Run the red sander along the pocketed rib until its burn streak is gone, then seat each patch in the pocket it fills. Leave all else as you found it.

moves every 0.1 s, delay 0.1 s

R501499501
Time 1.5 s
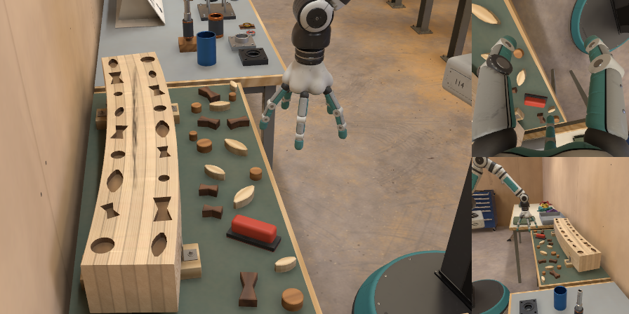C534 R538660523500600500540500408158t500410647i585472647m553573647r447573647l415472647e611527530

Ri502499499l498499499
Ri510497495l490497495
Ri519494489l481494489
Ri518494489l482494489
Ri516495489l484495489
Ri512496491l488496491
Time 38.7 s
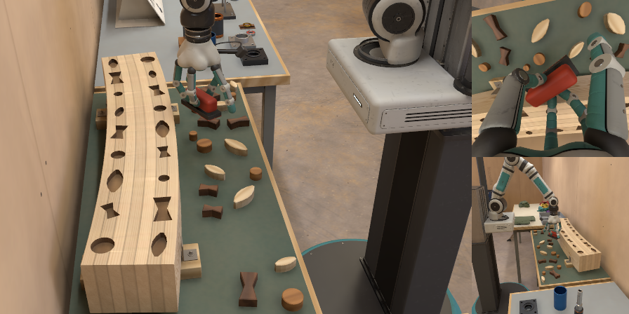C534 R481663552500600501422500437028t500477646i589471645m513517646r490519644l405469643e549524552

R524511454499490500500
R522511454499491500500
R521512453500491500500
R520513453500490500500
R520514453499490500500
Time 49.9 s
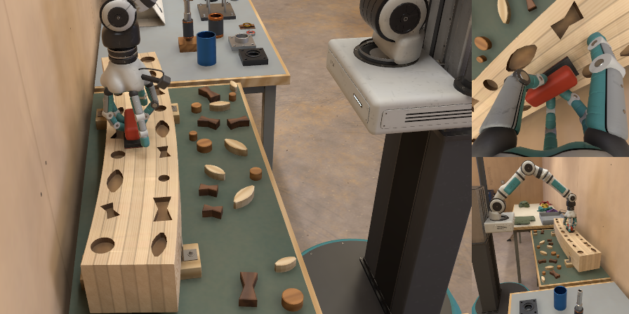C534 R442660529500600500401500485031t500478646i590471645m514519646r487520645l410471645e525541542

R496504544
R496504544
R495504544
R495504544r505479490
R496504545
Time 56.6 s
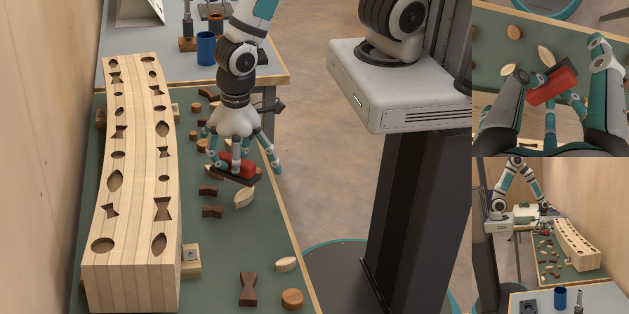C534 R501678503499600501447500415031t500477647i589471645m514519646r486519645l390464630e547529528

R515522455499491499500
R515526458499493500500
R513528464499495500500
R509527476499497500500
R504523487
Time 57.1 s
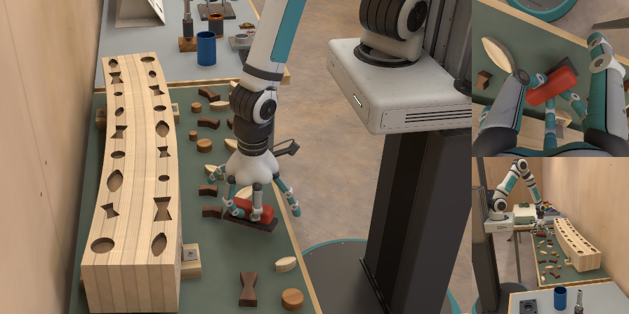C534 R509692481500600501459501409031t500477647i589471645m514519645r486519645l390464630e542539511

R502516495
R500508499
hold
hold
R501504501t500519490m496484493r503484493l499500499
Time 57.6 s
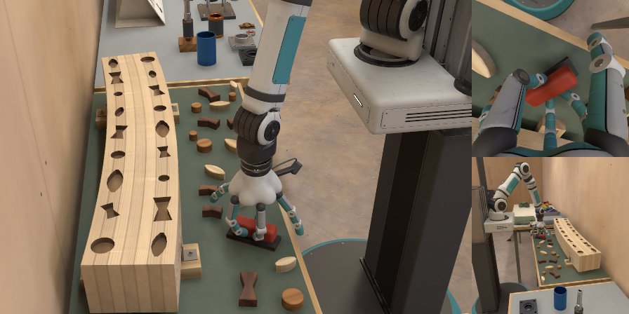C534 R510697478500600500460500409031t500477646i589471645m514519645r486519645l390464630e541542509

Rt500507497m499494498r501494498l499500500
Rt500499500m500501500r500501500l499500500
Rm501501500l501500500
Rr499501500
Rt500500499m501500500l501500500
Rt500498499m503502500r497502500
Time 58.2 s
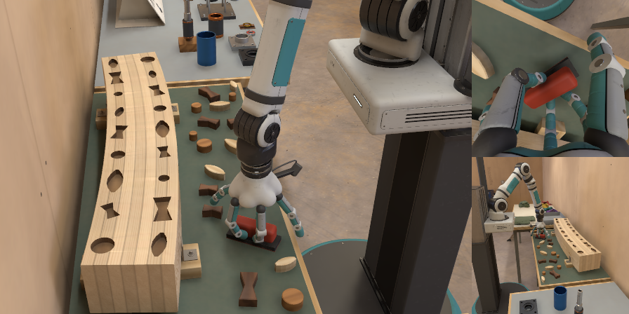C534 R510698478500600500460500408035t500475647i589471645m514521646r485521646l392465631e540543508

Rt500492499i508497496m506506500r494506500l497499499
Rt500490500i513496492m507508501r493508501l499500500
Rt500494501i516495489m504505501r496506501l499500500
Ri515495489m501502501r499502501l499500499
hold
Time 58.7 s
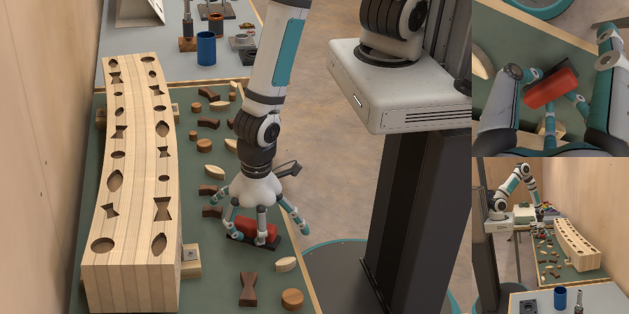C534 R510698478500600500460500409053t500466647i605466635m520527646r479528646l389464630e540543508

Ri507498494r501499500
hold
R500497501i502499498l499500500
R500491501
R501484501
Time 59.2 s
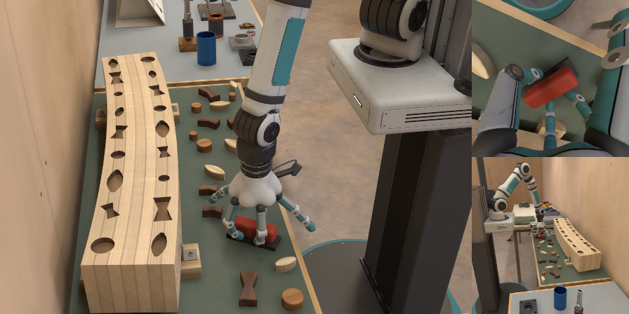C534 R510697478500600500460500409052t500466647i612463629m520527647r480527647l386463629e541542509

R501480501
R501479501
R500477501
R501476501
R501480501
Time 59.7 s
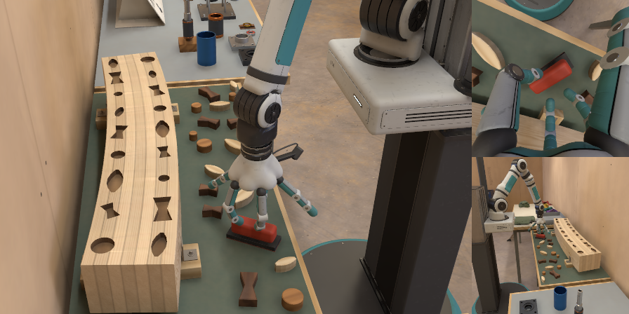C534 R510685478500600500460500409052t500466647i612463629m520527647r480527647l387464629e547535515

R501488500
R501505501
R500518501
R500520501
R500514501
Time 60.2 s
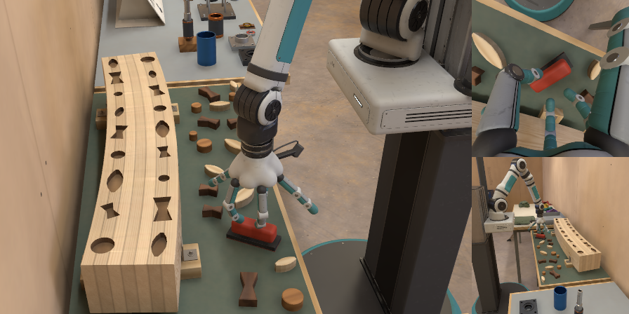C534 R510689478500600500460500409052t500466647i612463629m520527647r480527647l387464629e545537513

R501506501
hold
hold
hold
R500507500t500503500m499498500r501499500
R500515500t500506500m497496500r503496500
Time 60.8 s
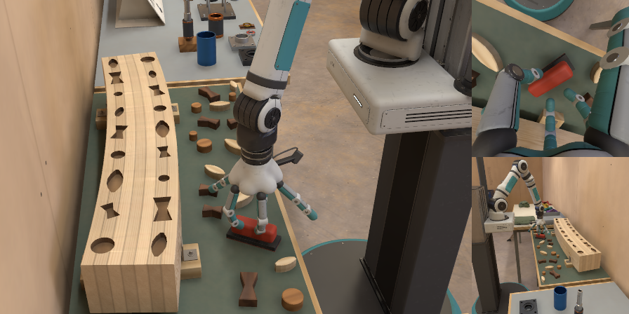C534 R510691478500600500460500409051t500466647i612463629m520527647r480527647l387464629e543538511

R500515500t500506500m497496500
R501509501t500506500m497496500r503496500
R501504501t500506500m497496500r503496500
Rt500506500m497496500r503496500
R501499501t500501500m497496500r503496500
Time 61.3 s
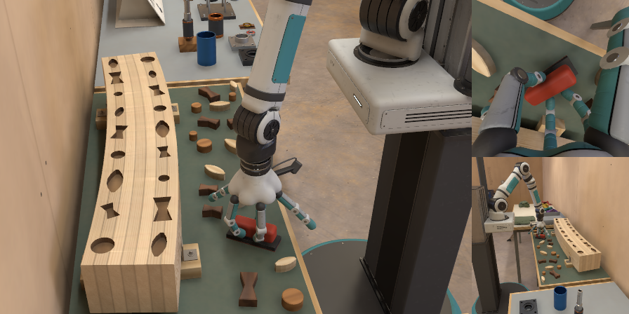C534 R510697478500600500460500409037t500475647i612463629m516522647r484522647l387464629e541542509

Rt500502499m499499500r500499500
Rt500511494i498501502m495492496r505493496l502500501
Rt500521488i494502505m490486491r510487491l504501504
Rt500527484m487481487r513482488l506502505
Rt500525485i494502505l506502505
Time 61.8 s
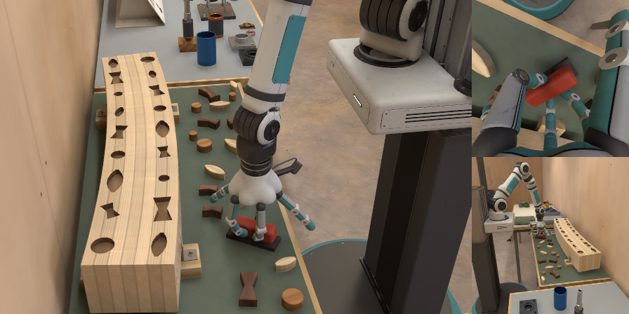C534 R510697478500600500460500409031t500478646i608465633m513520646r487520646l391464632e541542509

Ri494502505r511482489l506502505
Ri494502505m489481488l506502505
Ri494502504r510481489l506502504
R500497501i494502504m489480488l506502504
R500492501i494502504l505502504
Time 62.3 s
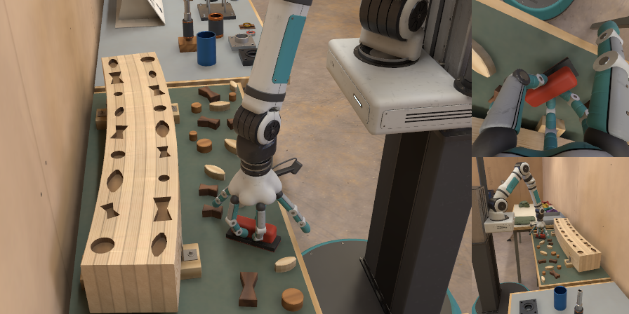C534 R510696478500600500460500409031t500478646i600467640m513520646r487520646l400468640e541542509

R499484500500501500500i493502504m490480488l506502504
R494472499500506500500
R488461497500512500500l501500500
R480455494500517500500i496501502l500500499
R474454492500520500500i496502502l501500500
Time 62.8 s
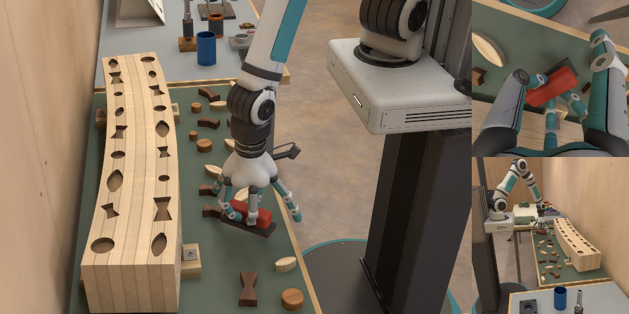C534 R504681476500600500446500416031t500478646i593470644m513520646r487520646l405469642e547534516

R469455490500521500500t500524486r509481489l503501502
R467457490500521500500l505502502
R463461489500521500500
R460465488500521500500
R457472487500520500500
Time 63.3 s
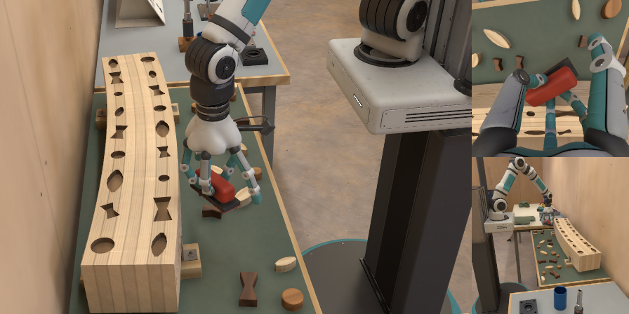C534 R485659470500600500417500444031t500478646i590471645m513520646r486520646l410471645e546532520

R454478486500520500500
R451485486500521501500m491479488r509481489l501500501
R450493486500521501500
R454503487500518501500
R461510489500514501500
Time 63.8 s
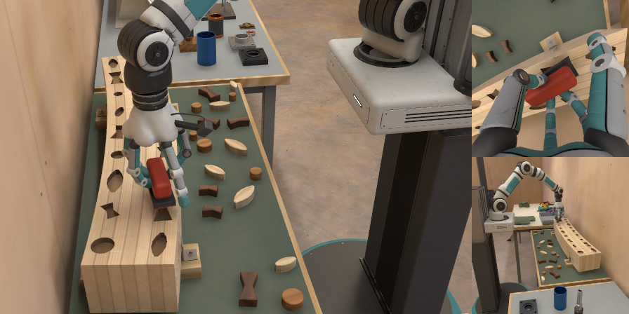C534 R459654462500600501403501478031t500478646i590471645m513520646r487520646l411471645e533544515

R476513494499508501500
R489512498499503501500
R498507501
hold
hold
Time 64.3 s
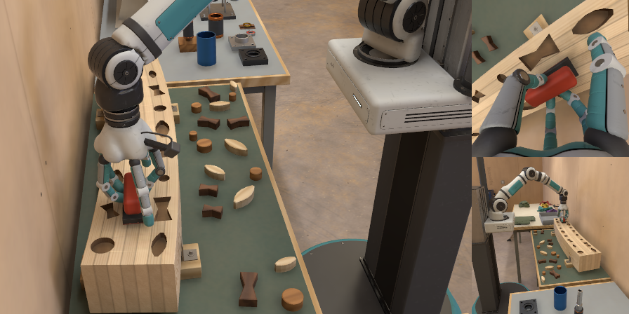C534 R452659460500600500401500485031t500478646i590471645m513520646r487520646l411471645e528550512

hold
R500499503m492479488r508480489
R500501507
R499502514
R498502522
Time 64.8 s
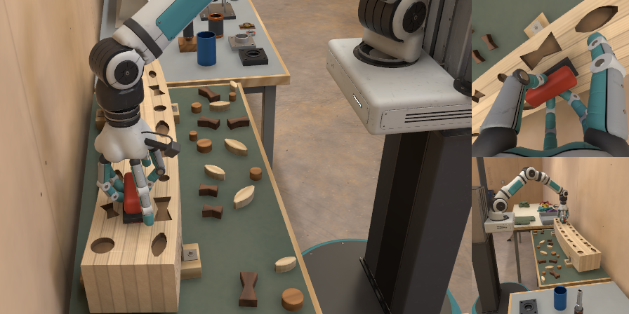C534 R452660463500600500401500485031t500478646i590471645m514519646r487519646l411471645e527550513

R497502528
R496503534
R496503538
R496503539
R496504539r506480489
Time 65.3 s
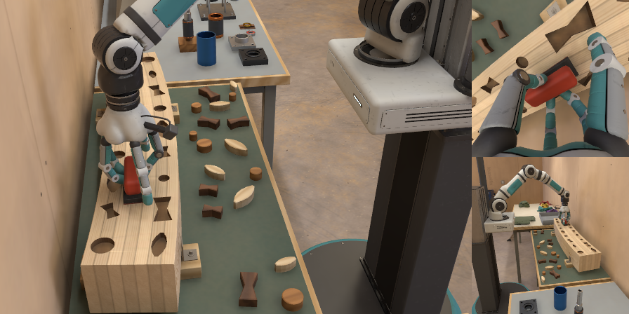C534 R449660480500600500401500485030t500478646i589471645m514519646r487519645l411471645e527545521

R496504540
R495504540
R495504540
R496504540
R497504540
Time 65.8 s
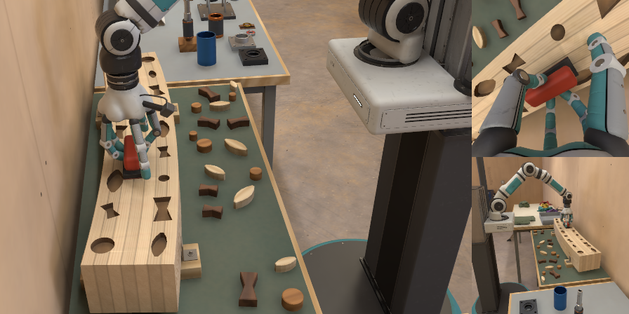C534 R446660500500600500401500485030t500478646i589471645m514519646r487519645l411471645e526542530

R496504540
R496504540
R496504540
R496504540
R496504540
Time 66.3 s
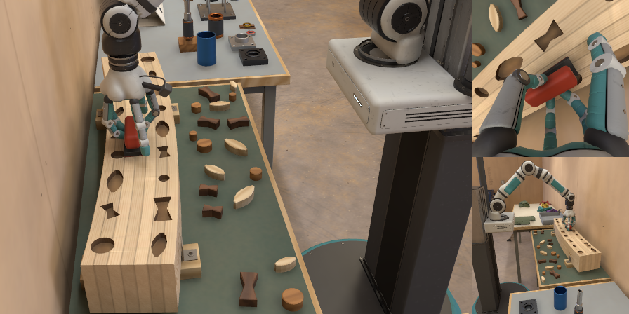C534 R443660520500600500401500485030t500478646i589471645m514519646r487519645l411471645e526541539

R496504540m493479488r505480490
R496504540
R496504540
R496504540
R496504540
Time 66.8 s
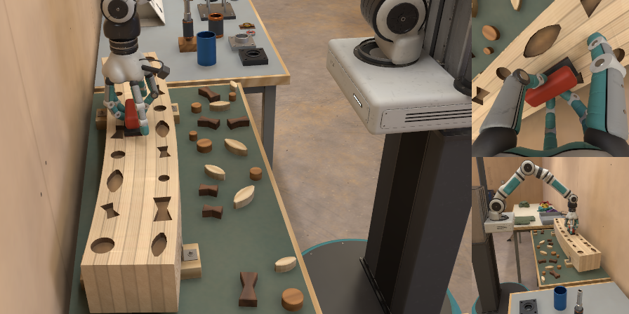C534 R440660540500600500401500485030t500478646i589471645m514519646r486519645l411471645e524541547

R496504540
R496504539
R496504539
R496504540
R496504540
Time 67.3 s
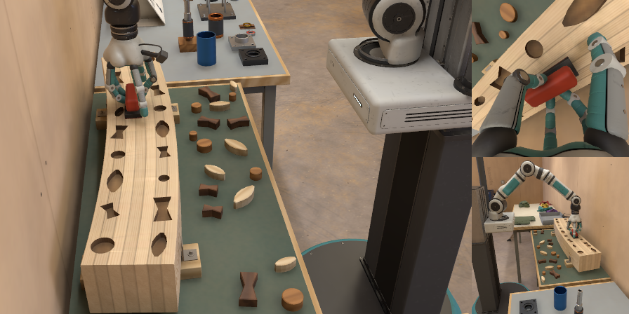C534 R437660560500600500401500485030t500478646i589471645m514519646r486519645l411471645e523542556

R496504539
R496504539
R496504539
R496504540
R496504540
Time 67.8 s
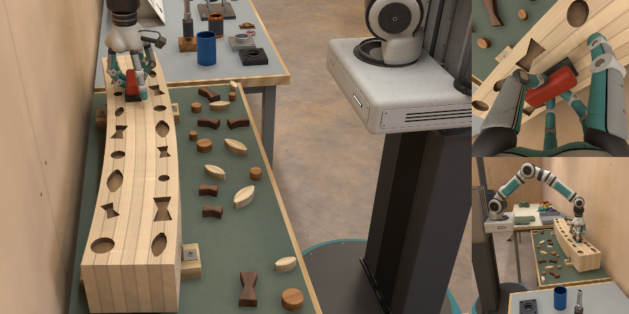C534 R434660581500600500401500485030t500478646i589471645m514519646r486519645l411471645e520546564

R496504539t500525485m494479489r504480491
R495504539
R496504539
R496504539
R496504539
